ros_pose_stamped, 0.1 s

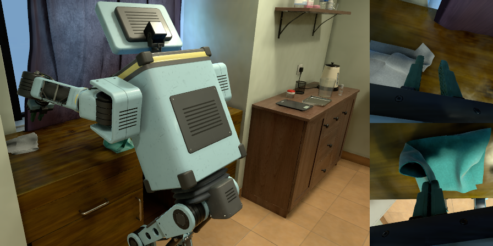R 390 8 842, 0 27 -96, 1 -96 -27, 3. L 755 258 872, 53 14 -84, 8 -99 -12, 26. Base. Camera -728 745 1399, 64 -69 -36, -72 -69 4
right_pose: {position: {x: 0.3902, y: 0.0082, z: 0.8417}, orientation: {x: -0.991, y: -0.004, z: 0.002, w: 0.134}}
right_gripper: {position: 0.0025}
left_pose: {position: {x: 0.7548, y: 0.2584, z: 0.8722}, orientation: {x: -0.959, y: -0.021, z: -0.276, w: 0.066}}
left_gripper: {position: 0.0260}
base: {forward: 0.0000, left: 0.0000, turn_left: 0.000}

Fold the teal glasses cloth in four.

right_pose: {position: {x: 0.3909, y: -0.0094, z: 0.8333}, orientation: {x: -0.986, y: -0.004, z: 0.001, w: 0.167}}
right_gripper: {position: 0.0037}
left_pose: {position: {x: 0.7547, y: 0.2586, z: 0.8721}, orientation: {x: -0.959, y: -0.021, z: -0.276, w: 0.066}}
base: {forward: 0.0000, left: -0.0002, turn_left: 0.000}
